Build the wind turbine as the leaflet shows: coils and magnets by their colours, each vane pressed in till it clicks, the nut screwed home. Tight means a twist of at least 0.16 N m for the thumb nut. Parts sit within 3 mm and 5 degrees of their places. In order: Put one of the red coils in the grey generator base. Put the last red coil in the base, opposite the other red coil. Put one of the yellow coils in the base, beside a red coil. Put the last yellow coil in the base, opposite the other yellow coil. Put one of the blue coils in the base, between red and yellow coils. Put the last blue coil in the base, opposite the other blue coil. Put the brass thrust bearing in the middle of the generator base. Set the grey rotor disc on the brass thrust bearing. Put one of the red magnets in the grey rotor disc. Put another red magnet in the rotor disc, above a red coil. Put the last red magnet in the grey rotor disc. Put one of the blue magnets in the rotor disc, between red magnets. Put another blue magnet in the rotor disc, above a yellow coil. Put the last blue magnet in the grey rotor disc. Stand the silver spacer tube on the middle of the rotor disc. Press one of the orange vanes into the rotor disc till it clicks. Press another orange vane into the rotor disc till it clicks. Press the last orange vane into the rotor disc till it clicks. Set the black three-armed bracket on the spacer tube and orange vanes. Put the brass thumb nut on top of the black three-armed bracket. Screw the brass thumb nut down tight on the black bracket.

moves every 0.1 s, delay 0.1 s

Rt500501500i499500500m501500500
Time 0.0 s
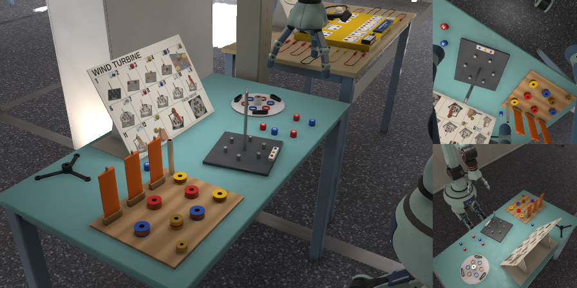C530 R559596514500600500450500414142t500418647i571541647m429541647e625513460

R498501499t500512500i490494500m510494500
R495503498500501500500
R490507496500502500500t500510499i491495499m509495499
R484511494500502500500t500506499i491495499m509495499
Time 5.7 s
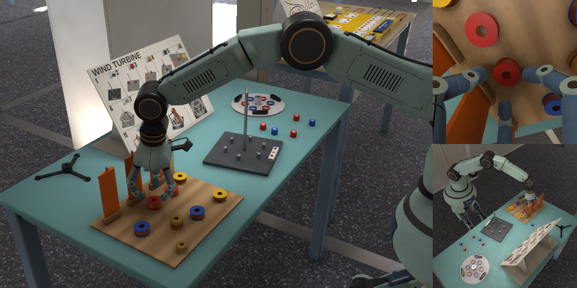C530 R465666475492600504494504400048t500468646i528516646m472516646e549568467

R500502500
R500505500
R500506500
R500506500
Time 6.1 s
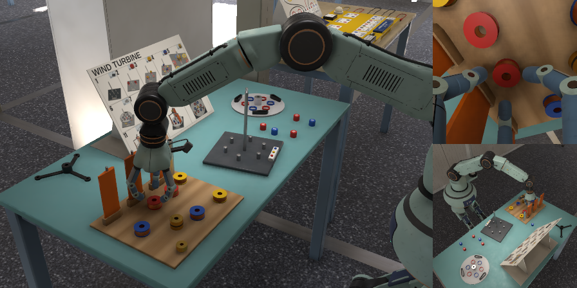C530 R465667475492600504494504400048t500468646i528516646m472516646e549568467

R500506500
R500505500
R500505500
R500506500
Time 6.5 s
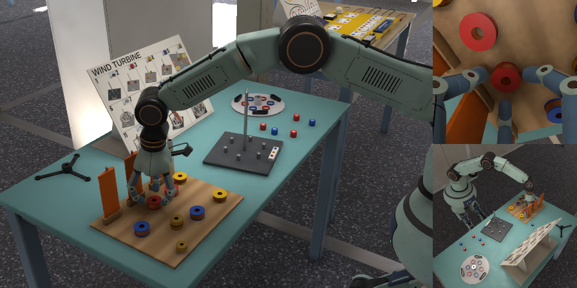C530 R465670475492600504494504400048t500468646i528516646m472516646e548570467

R500506500
R500506500
R500505500
R500504500
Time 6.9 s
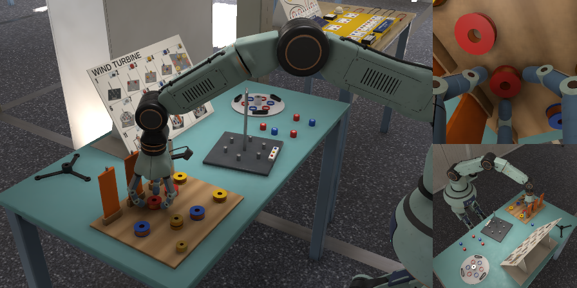C530 R465672475492600504494504400048t500468646i528516646m472516646e548571467

hold
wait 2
Rt500505500i496498500m504498500
hold
Rt500505500i496498500m504498500
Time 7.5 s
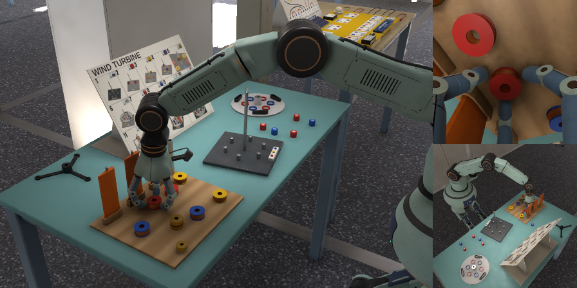C530 R465673475492600504494504400046t500470647i527516646m473516646e548572467

Rt500505500i496498500m504498500
Rt500505500i496498500m504498500
Rt500500501i496497500m504498500
Rt500499500i501500500m504497500
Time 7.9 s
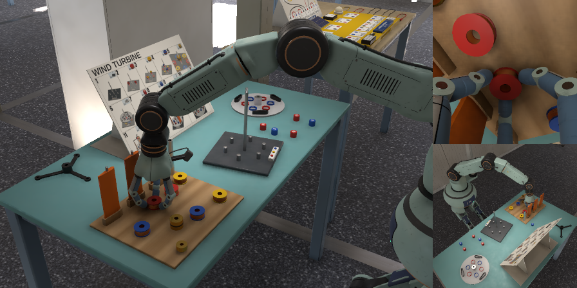C530 R465673475492600504494504400035t500476647i523514647m478513646e548572467

Rt500504499i497497499m502498499
Rt500510496i491494496m507496496
Rt500512495i487493494m510494495
hold
R500498500t500510496i488492495
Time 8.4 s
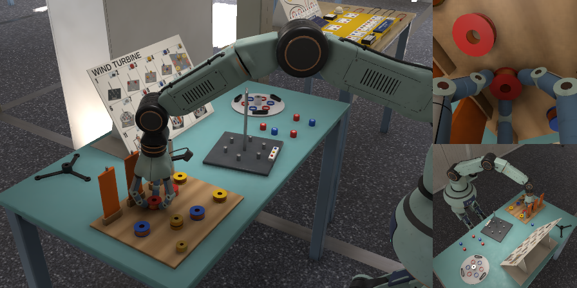C530 R465673475492600504494504400032t500477646i522513646m480512646e548572467

R500494500i489492495
R501489500
R502481500
R507476502i488491494m511494495
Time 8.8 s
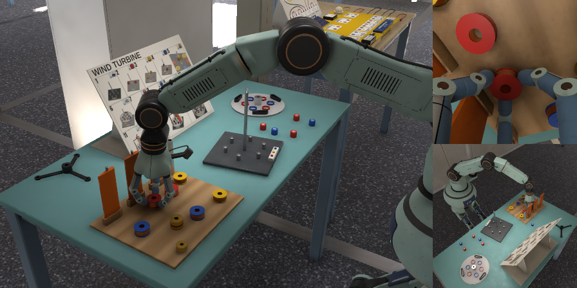C530 R465670475492600504494504400032t500477646i521514646m480512646e548570467

R519477507t500511496i487490494m512493495
R531481512t500513495i485489493m514492494
R539488516i484489492m514491493
R541494518
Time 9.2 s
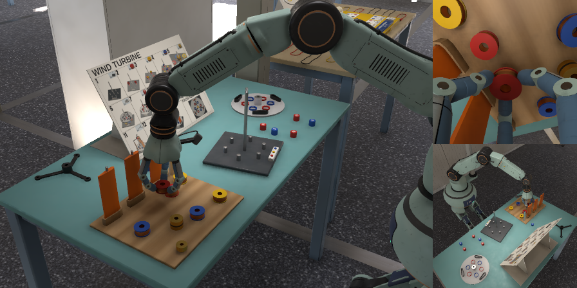C530 R473661478492600504494504400031t500477646i522513646m480512646e555558469

R539497520
R536497522500504499500
R528498520500510499500
R520499518500514499500
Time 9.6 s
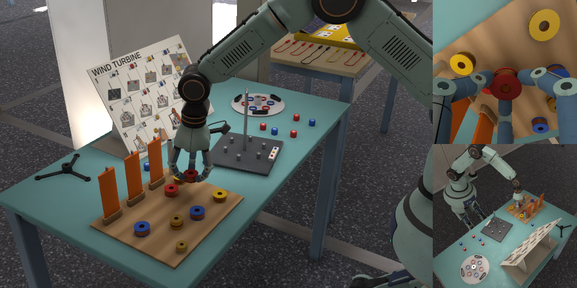C530 R490659486492600504492504400031t500477646i522513646m481512646e565546473

R516500519500516499500
R517501521500516499500
R518501523500516499500
R518500523501516500500
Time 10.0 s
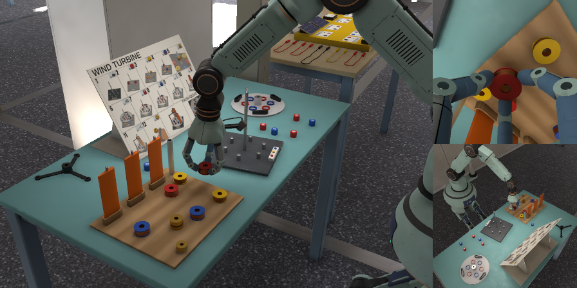C530 R498659495494600506470503405031t500477646i522513646m481512646e568542476

R517501522501516500500
R517501522500516500500
R517500522500516500500
R518500523500516499500
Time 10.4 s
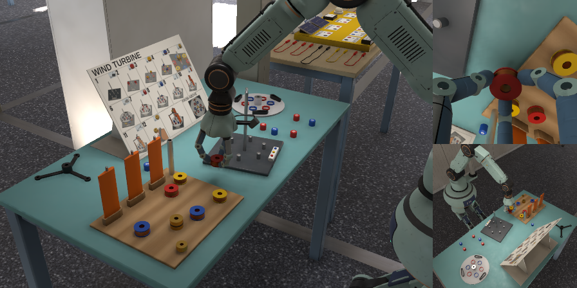C530 R506660505495600507447504415031t500477646i522513646m481512646e572540480

R517501523500516499500
R516502522500516500500
R516503522501513500500
R515505521501509500500
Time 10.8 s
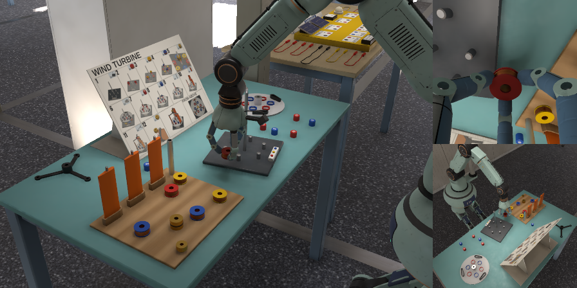C530 R514660515497600508428504431031t500477646i522513646m481512646e575539484

R513508521
R511510519
R508508513
R505504507
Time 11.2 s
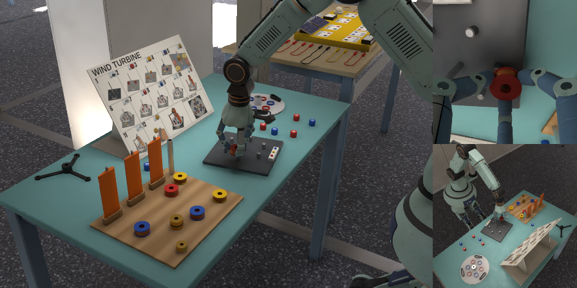C530 R520663524498600509423504437031t500477646i522513646m481512646e576541489

hold
hold
hold
R500500500
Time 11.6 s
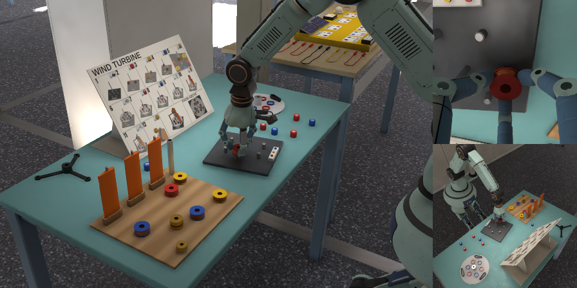C530 R521665526498600509423504436031t500477646i522513646m481512646e576541490

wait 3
R500501500
hold
R500503501
R500504501
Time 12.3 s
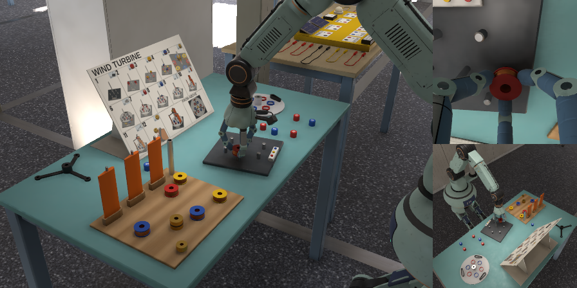C530 R521665526498600509423504436031t500477646i522513646m481512646e576541490

R500505501
R500505500
R500505500
R500505500
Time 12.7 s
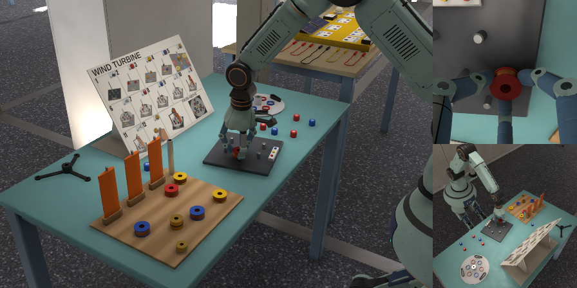C530 R521667526498600509423504436031t500477646i522513646m481512646e575542490

R500505500i484488492m513492494
R500504500
R500504500
R500505500
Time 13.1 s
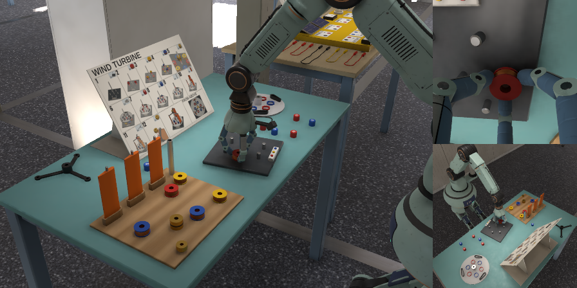C530 R521669527498600509423504436031t500477646i522513646m481512646e574544491

R500505500
R499505500
R499504500
R500503500
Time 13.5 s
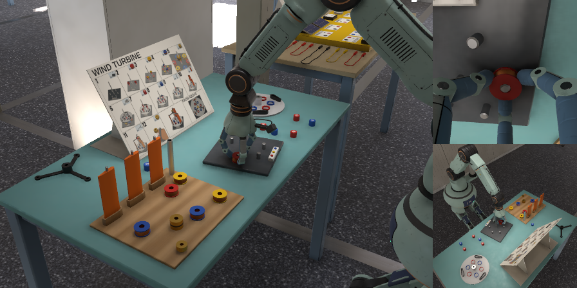C530 R521672527498600509423504436031t500477646i522513646m481512646e573545491

R500500500
hold
hold
hold
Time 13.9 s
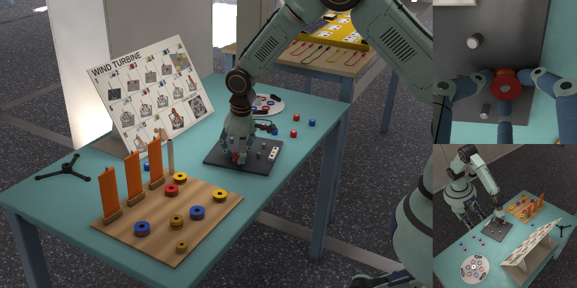C530 R521672527498600509423504436031t500477647i522512646m481512646e573545491

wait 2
Rt500509496i490493495m509495496
Rt500502499i497498499m502499499
Rt500498500i501501500m499501500
Rt500497500i503502500m497502500
Rt500493500i505503500m494503500
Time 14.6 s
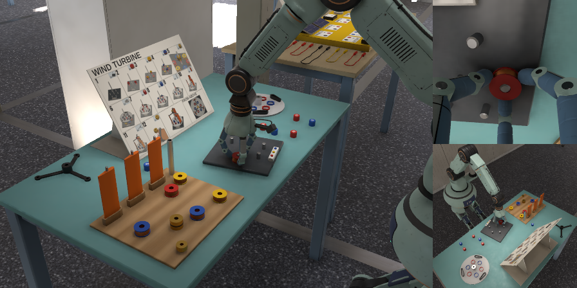C530 R521672527498600509423504436035t500475647i523514646m479512646e573545491

Rt500493500i506503500m494503500
Rt500496500i503501500
Rm498501501
hold
hold
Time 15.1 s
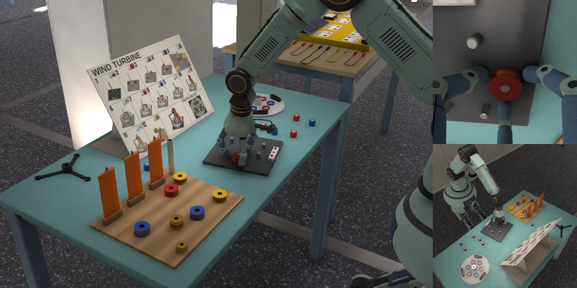C530 R521672527498600509423504436048t500468647i528516646m473516646e573545491

R500496500
R500491500
R500483499
R498477497
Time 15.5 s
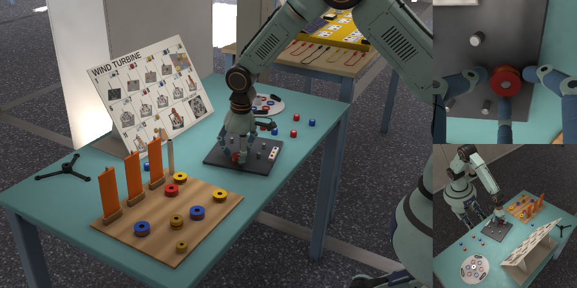C530 R521669526498600509423504436048t500468647i528516646m473516647e573544491

R490478486
R481484474
R474490467
R473495466
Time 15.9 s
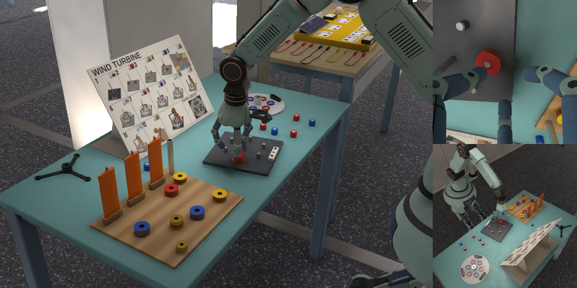C530 R515660519498600509423504436048t500468647i528516646m473516647e575540486

R477498473499495500500
R483499481499489500500
R486499486500486500500
R487500488500485500500
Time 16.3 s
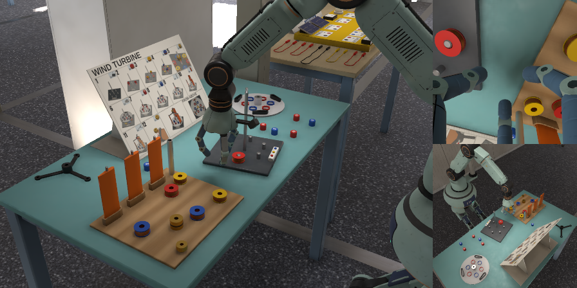C530 R506659508497600509430504429048t500468647i528516646m473516647e571541481

R486501488500484500500
R485501488500483500500
R485501487500483500500
R484501487500484500500
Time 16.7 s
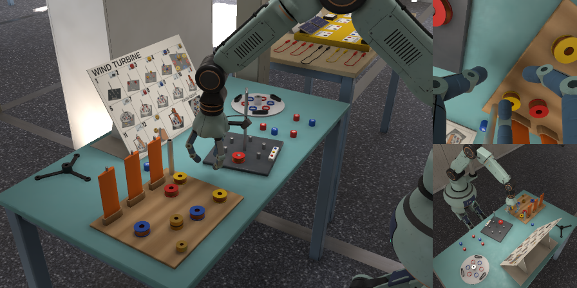C530 R499660502496600508450505414048t500468647i528516646m473516647e569543479

R484501488500484500500
R484501488500484500500
R484500487500484500500
R484500487500484500500
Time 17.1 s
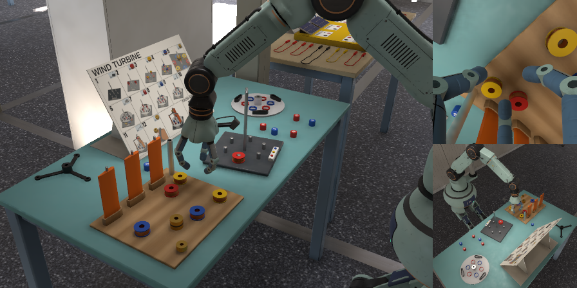C530 R492660497495600507473505404048t500468647i528516646m473516647e565546477

R484500487500484500500
R485500488500484500500
R485501488500484500500
R485501488500484500500
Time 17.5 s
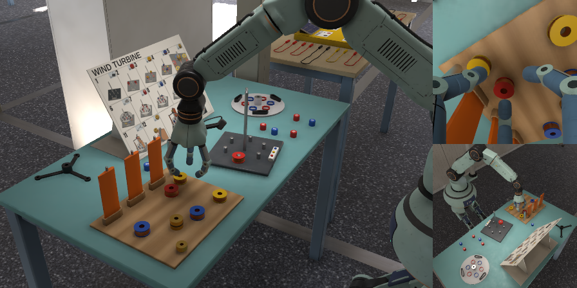C530 R486660491494600505497505400048t500468647i528516646m473516647e562550475

R486502490500485500500
R487504492500487500500
R485510496500492500500
R484516499
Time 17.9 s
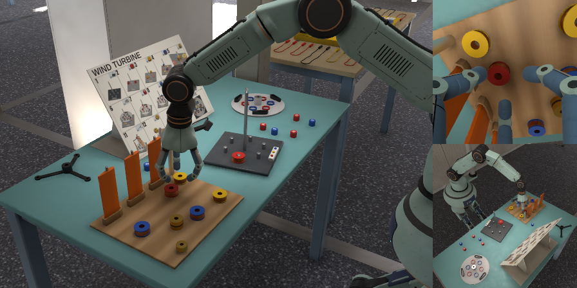C530 R479661487493600504518505402048t500468647i528516646m473516647e558554473

R487514501
R492509502
R497504502
hold
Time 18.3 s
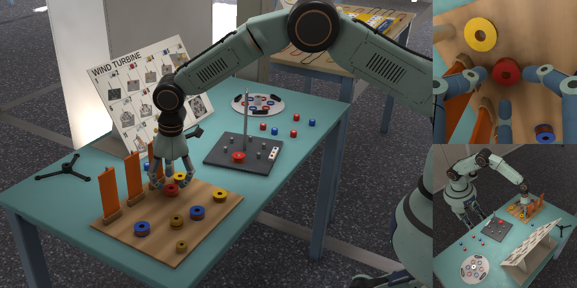C530 R474667487493600504519505402048t500468647i528516646m473516647e554561473

R500500500
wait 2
R500502500
R500505500
R500506500
